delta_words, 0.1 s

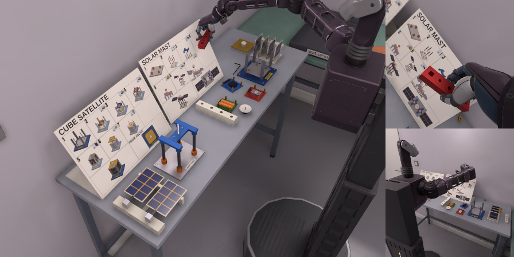R 54 833 1362, 0 100 0, -95 0 32, 23, tips 13 21 104, 20 56 106, 6 56 105, -9 36 47, -18 35 43. Base. Camera 1099, 0 71 70, 100 0 0

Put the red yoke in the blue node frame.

R up 1 close 15t502521493i499488497m500491497r500500500l500500500 B463541535
